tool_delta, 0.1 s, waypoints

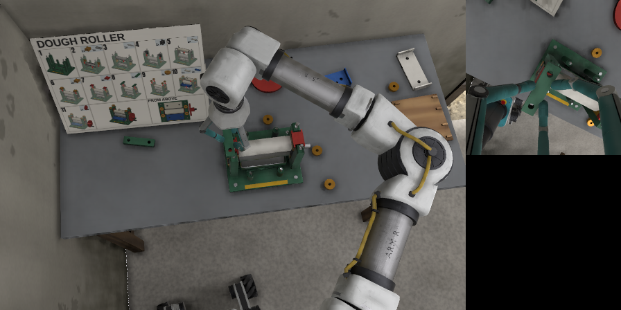R -8 967 364, 1 100 0, 99 -1 12, 27, tips 0 -20 201, 18 9 199, -17 10 199. Base. Camera 1179, 0 95 31, 100 0 0

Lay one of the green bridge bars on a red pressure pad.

R500507512500499500485t500519494i498488497m502488498 B500500500
